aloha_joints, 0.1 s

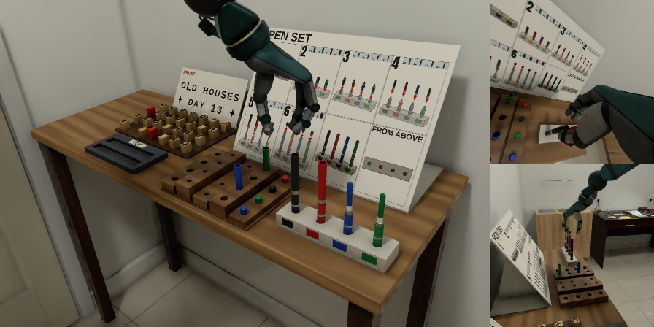R joints 18 30 93 25 -4, 649 -176 986, -9 -1 -100, 96 -25 -8, 28, tips 15 25 125, 24 68 125, 7 69 126. Torso joints 605. Camera 322 -692 1257, 39 78 -48, 88 -48 -7
[0.312, 0.522, 1.623, 0.433, -0.069, 0.29, 0.015, 0.025, 0.125, 0.024, 0.068, 0.125, 0.007, 0.069, 0.126, 0.605]

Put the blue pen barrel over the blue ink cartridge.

[0.308, 0.487, 1.700, 0.328, 0.000, 0.29, 0.015, 0.025, 0.124, 0.024, 0.068, 0.125, 0.006, 0.069, 0.126, 0.605]
